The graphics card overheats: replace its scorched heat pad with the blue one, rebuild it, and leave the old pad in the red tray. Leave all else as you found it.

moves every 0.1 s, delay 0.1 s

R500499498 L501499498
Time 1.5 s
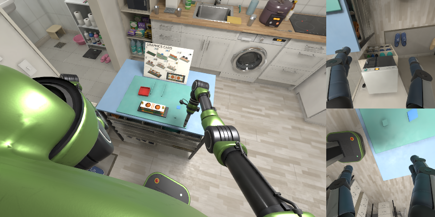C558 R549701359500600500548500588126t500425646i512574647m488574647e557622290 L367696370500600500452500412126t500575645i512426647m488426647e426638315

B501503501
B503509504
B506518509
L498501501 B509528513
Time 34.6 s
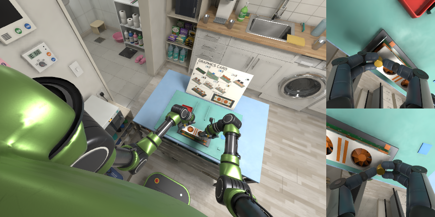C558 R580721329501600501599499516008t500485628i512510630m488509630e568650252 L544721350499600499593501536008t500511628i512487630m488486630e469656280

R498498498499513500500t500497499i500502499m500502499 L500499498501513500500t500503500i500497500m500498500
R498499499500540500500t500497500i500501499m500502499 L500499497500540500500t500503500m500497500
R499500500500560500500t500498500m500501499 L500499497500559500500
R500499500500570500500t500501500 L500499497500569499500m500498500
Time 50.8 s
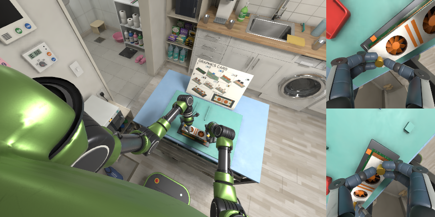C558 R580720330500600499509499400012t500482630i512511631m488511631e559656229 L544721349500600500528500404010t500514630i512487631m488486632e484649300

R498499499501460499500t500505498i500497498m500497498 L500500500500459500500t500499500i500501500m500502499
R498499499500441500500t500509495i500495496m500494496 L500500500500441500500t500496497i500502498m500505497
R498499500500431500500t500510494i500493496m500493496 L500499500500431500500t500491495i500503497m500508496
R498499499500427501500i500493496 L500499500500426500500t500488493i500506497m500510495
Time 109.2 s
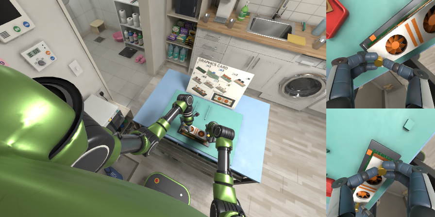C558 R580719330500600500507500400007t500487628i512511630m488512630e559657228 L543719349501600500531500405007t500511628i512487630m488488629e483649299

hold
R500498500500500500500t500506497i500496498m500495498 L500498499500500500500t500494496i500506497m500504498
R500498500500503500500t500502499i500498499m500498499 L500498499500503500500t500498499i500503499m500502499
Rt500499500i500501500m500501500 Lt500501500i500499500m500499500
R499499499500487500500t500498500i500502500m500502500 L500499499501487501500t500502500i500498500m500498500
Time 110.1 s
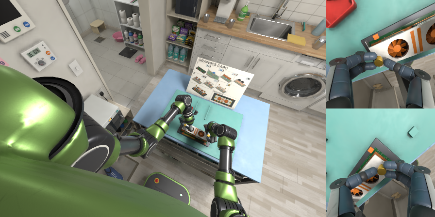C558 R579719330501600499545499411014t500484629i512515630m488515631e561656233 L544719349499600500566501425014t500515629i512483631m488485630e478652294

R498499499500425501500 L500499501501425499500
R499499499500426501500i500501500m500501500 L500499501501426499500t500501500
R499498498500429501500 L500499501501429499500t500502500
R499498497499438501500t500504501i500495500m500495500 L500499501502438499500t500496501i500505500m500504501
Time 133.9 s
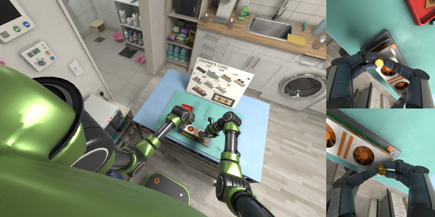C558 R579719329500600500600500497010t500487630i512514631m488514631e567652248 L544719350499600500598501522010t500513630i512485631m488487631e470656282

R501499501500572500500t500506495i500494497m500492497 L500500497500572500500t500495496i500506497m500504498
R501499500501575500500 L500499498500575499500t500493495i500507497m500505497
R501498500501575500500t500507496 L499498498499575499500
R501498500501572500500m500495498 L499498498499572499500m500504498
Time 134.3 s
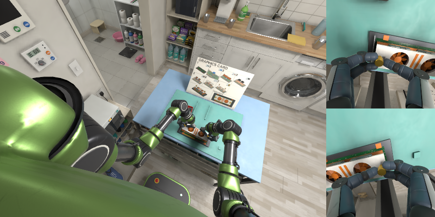C558 R580720330500600498563498422008t500487629i512512630m488512630e562655235 L544720349500600501580501440008t500512628i512487630m488489630e476653291

R501498500502565500500t500505497i500497499m500496498 L499498498499565500500t500495497i500505498m500503499
R500498501502548499500t500502499i500499499m500499499 L499498498499548500500t500498500i500502500m500501500
R500498500t500499500i500501500m500501500 Lt500501500i500499500m500499500
R499498499501493499500t500498500i500502500m500502500 L500498499499493500500t500502500i500498500m500498500
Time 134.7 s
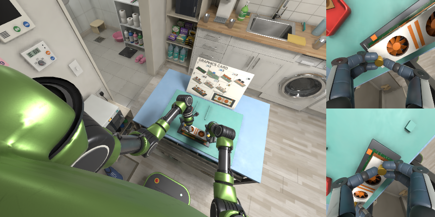C558 R580719330500600499506499400009t500487629i512513630m488513631e559656229 L543719349501600500531500405009t500513629i512485631m488488630e483650299

R499499499501465500500t500496500i500503500m500503500 L501499500500465501500t500503499i500497499m500497499
R498499499500444500500 L501499500500443501500m500498499
R498499499501433500500 L501499500500432501500t500502500
R498499499501427501500 L501499500500427500500i500501500
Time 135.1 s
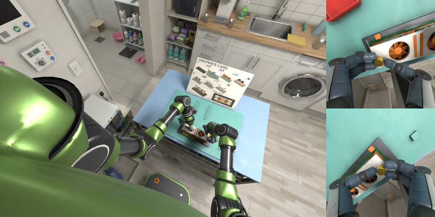C558 R580719330501600499556499417015t500483629i512515630m488515631e562656234 L544719349499600500575501434015t500516628i512483630m488485630e478653293

R498499498501425501500i500501500m500501500 L501499501501425499500i500501500
R499499498500426501500 L500500501501426499500m500499500
R499498498499429501500 L500499501502429499500t500501501m500499501
R499498498499439501500t500504500i500495500m500495500 L500499501502439499500t500496501i500504501m500504501
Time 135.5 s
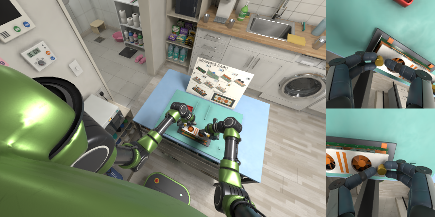C558 R579720329501600501599499489016t500483629i512516630m488516631e567652246 L544720350498600499599502515015t500516629i512484630m488484630e470656283

R499498498499457501500i500495500 L501498501502458499500m500504501
R499499498499484501500t500504500m500495500 L501499500502484499500i500505500m500505500
R500499499499516500500t500504501i500501500m500501500 L500499499501517499500t500501500i500500499m500502500
R500500500499543500500t500501499i500498499m500498499 L500499498501542500500t500498498i500503498m500502498
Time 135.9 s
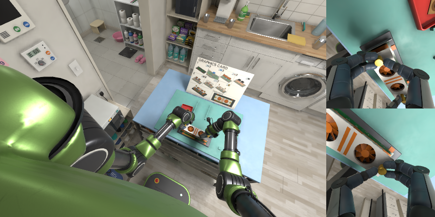C558 R579719329500600501598500519010t500486630i512513631m488513631e568650251 L544719350500600500591500542010t500514630i512486631m488487631e468656280

R500500500499561500500t500504497i500496498m500496497 L499499498500560500500t500495496i500505497m500503497
R500500501500570500500t500506495i500494497m500492496 L500499498500570499500t500491495i500507497m500504497
R500499501500574500500 L500499498499574499500
R501499500501575500500i500495498 L500498498499575499500t500493496i500505498m500503499
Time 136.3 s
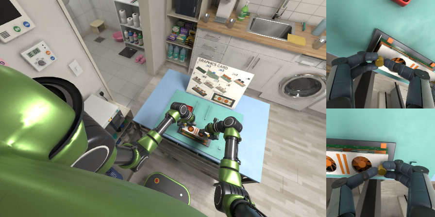C558 R579720330500600499584499445008t500487628i512512630m488512630e564654240 L544720349499600501595501468008t500513629i512487630m488489629e473655288

R501499500501573500500t500506497 L499498498499573499500
R501499500502570499500m500495498 L499498498499570499500
R500498501502554499500 L499498498499554500500
R500498500502532499500 L499497498499532500500
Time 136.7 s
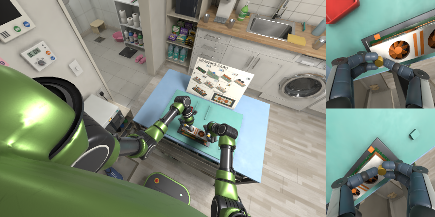C558 R580720330500600498518498402008t500487628i512511630m488512630e560656230 L544720349501600501542500409008t500512628i512487630m488489629e482650298

R500498500502513500500
L500498499t500494497i500507497m500504499
hold
hold
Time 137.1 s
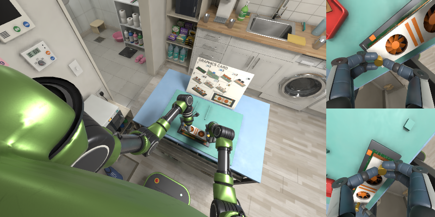C558 R580719330500600500507500400008t500487628i512511630m488512631e559657229 L543719349501600500531499405007t500512628i512486631m488489630e483649299

R499499500500503499500t500504498i500497499m500496498 L500498499500503501500t500496498i500506498m500503499
Rt500501499i500499499m500499499 Lt500499499i500502499m500501499
R499499499500486500500t500499500i500501500m500501500 L501499500501485501500t500501500i500499500m500499500
R498499498500463500500t500497500i500502500m500502500 L502499500501462501500t500502500i500498500m500497500
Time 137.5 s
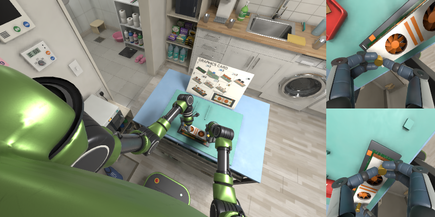C558 R580719330500600500509500400009t500487629i512512630m488514631e559657229 L543719349501600500532499405009t500513629i512485631m488488630e483649299

R498499498500444500500t500496500i500503500m500503500 L502499500501443501500t500504500i500497500m500496500
R498499498500433500500 L501499501500432500500
R498499499500427501500i500502500 L501499501500427500500
R499499499500425501500t500500499 L500500501500425499500i500500499m500500499
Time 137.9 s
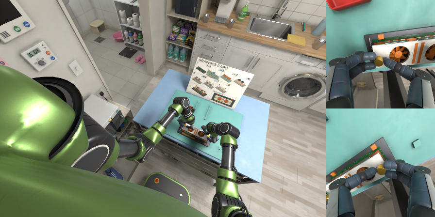C558 R579719330501600499573499431016t500483629i512515631m488516631e563655236 L544719350499600500588501452016t500516629i512482631m488484631e476654291

R499499499500426501500t500501500 L500500500501427499500m500499500
R499499498500429501500i500501500 L499499500501430499500
R499498497499439501500t500503501i500495500m500495500 L500498500502439499500t500496501i500505500m500504501
R499498497499458501500t500504501 L500498500502457499500
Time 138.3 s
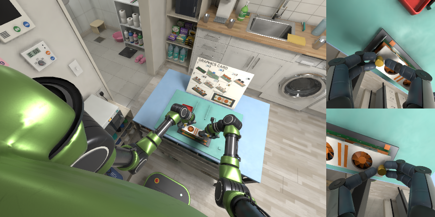C558 R579719329501600501600499508015t500484629i512515631m488516631e568651249 L544719350499600499595501532015t500516629i512483630m488484631e469656281

R499499498499484501500t500504501m500495500 L500499500502484499500t500496500i500505500m500505500
R500500499499517500500t500504500i500501499m500500499 L500500499501517500500t500501500i500500499m500506500
R500500500499542500500t500501498i500497498m500498498 L500500498500543500500t500498498i500502498m500502498
R500500500499561500500t500504496i500495497m500495497 L500500498500560500500t500495496i500504497m500503497
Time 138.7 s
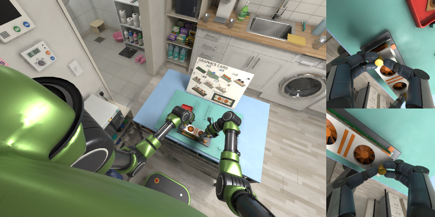C558 R579719329500600500600500504010t500487630i512513631m488514631e568651249 L544719350499600500596501529010t500514630i512485630m488489631e469656281

R500500501500570500500t500506495i500493497m500493497 L500499498500570499500t500491495i500507497m500503497
R500499500500574500500i500495498 L500499498500574499500i500506498
R500499500501575500500i500497499 L499498498500576499500
R501498499501573500500 L499498498499574499500t500494497i500506498
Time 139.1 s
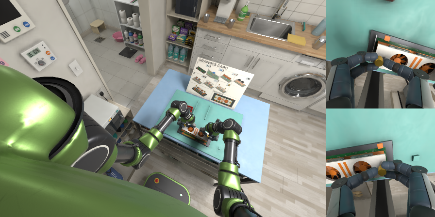C558 R580720330500600498570499429007t500487628i512509629m488513631e563655237 L544720349499600501586501448007t500512628i512486630m488490629e475654290

R500499499502570500500t500506497m500493497 L499498498499571499500
R500498500502554500500 L499497499498555499500i500507497m500501500
R499498500502532499500 L500497499498533500500
R498498500502514499500 Lt500494497i500509496m500499501
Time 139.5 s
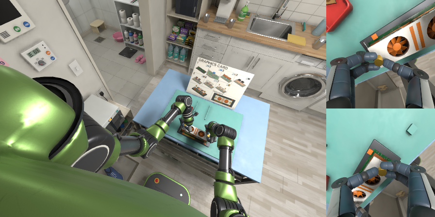C558 R580719330499600499511499401006t500488628i512507629m488514631e560656230 L543720349501600500535500406006t500511628i512484631m488493629e482650298

Ri500501500m500490495
Li500511495
hold
Rt500504498m500492496 Lt500496498i500508496
R498499499500500500500t500501499m500498499 L501498500500500500500t500499499i500502499m500499500
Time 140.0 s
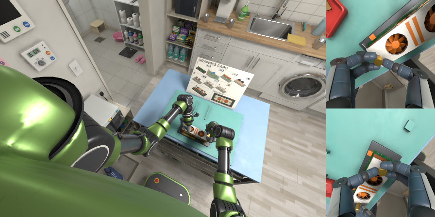C558 R580719330500600500508500400006t500488628i512507629m488515631e559656229 L543720348500600500532500405006t500511628i512484631m488493629e483650299

R498496498500499500500t500499500m500501500 L502495501t500501500i500499500
R498487498t500498500i500503500m500502500 L503486502t500502500i500498500m500497500
R498476497500498499500t500499500i500501500m500500499 L503475503500498500500t500501500i500501500m500499500
R501465493500494499500t500499500i500502500m500501500 L499463505501493499500t500501499i500499499m500498499
R506459487500487500500t500495500i500504499m500504500 L493457505501487499500t500505500i500496500m500496499
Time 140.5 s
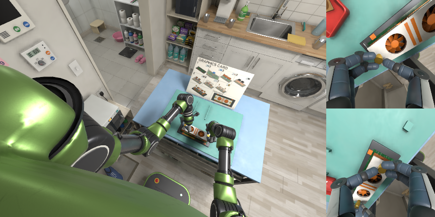C558 R580715330500600500510500400010t500486628i512510630m488516631e559657228 L543715349500600500534500406010t500513628i512483631m488490630e483650299

R512455480500479500500t500486501i500516500m500513500 L484455504500480500500t500514501i500487500m500484500
R514454476500474500500t500494501i500508501m500504500 L478455503500475501500t500506501i500496500m500492501
R514457476500474500500t500489501i500513501m500509499 L473457499500474501500t500511501i500491499m500487501
R512462478500476500500t500496501i500506501m500503500 L471462493499476500500t500505500i500497499m500494500
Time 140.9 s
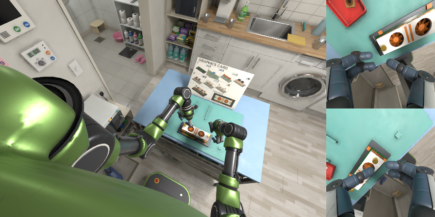C558 R584700323500600500533500406028t500477629i512520630m488524631e560657226 L538700351501600501555500416027t500522629i512475631m488480630e477652295

R510470483499481500500t500487504i500514503m500512504 L473470491499481500500t500513503i500488506m500487503
R507478487499486500500t500482515i500519514m500518516 L478478491500486500500t500518514i500486515m500482514
R504488493499492500500i500516514m500515514 L486488493500492501500t500514514m500486514
R502494496t500491510m500509509 Lt500508510i500495507
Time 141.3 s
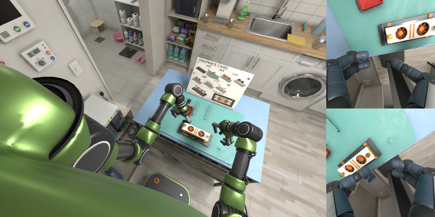C558 R587690318500600500553500415059t500462638i512537639m488539641e561657227 L530690349501600500572500430057t500537637i512462640m488464638e472654290

Rt500497503i500503504 Lt500504504i500498502m500496504
hold
Li500498501
hold
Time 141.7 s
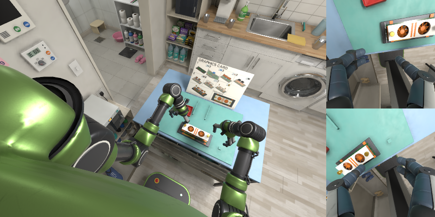C558 R587689317500600500554500416070t500456644i512543645m488543645e561657227 L529689348500600500573500432069t500544644i512458645m488457645e471655289

hold
hold
hold
hold
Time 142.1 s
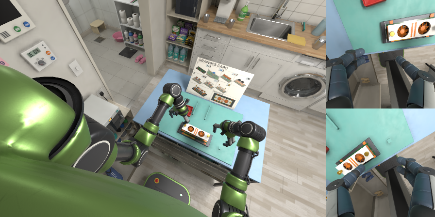C558 R587689317500600500554500416070t500456644i512543646m488543645e561657227 L529689348500600500573500432070t500544644i512457645m488457645e471655289

hold
hold
hold
hold
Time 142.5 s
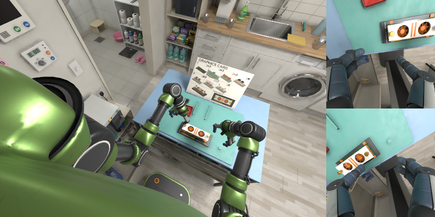C558 R587689317500600500554500416070t500456644i512543646m488543645e561657227 L529689348500600500573500432070t500544644i512457645m488457645e471655289

done
